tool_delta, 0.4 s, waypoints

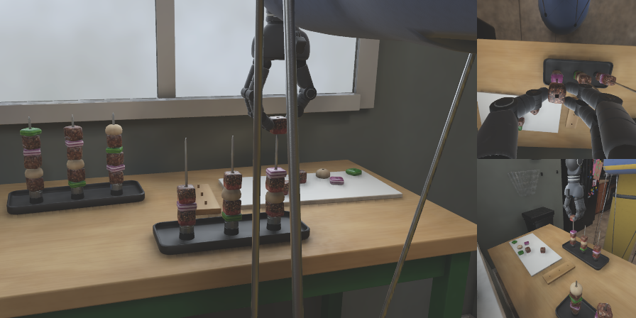R 80 179 974, 0 100 0, -96 0 -29, 26, tips 0 -24 176, 15 25 178, -15 24 178. Camera 414, 0 26 97, 100 -2 0

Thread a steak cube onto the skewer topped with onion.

R500500525500500498485t500508497i500495499m500494498
